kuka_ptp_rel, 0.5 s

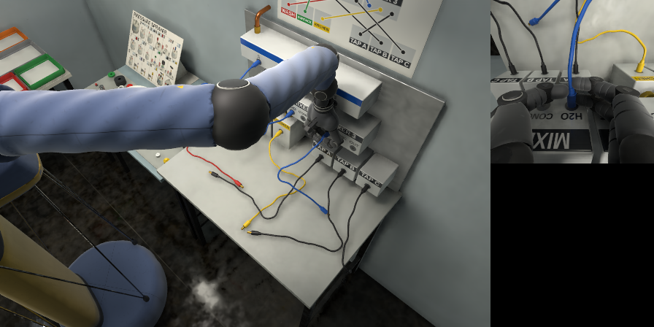R joints 92 45 -116 70 -60 5 27, 930 -496 1015, 14 0 -99, -2 100 -1, 6, tips 0 -17 158, 15 8 159, -15 15 160. Torso joints 924. Base. Camera 255 -969 1961, 35 49 -80, 76 -64 -6

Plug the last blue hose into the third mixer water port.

PTP_REL {A1 -0.11, A2 -0.36, A3 0.03, A4 -0.67, A5 -0.02, A6 0.24, A7 -0.22}
GRIP(0.0)
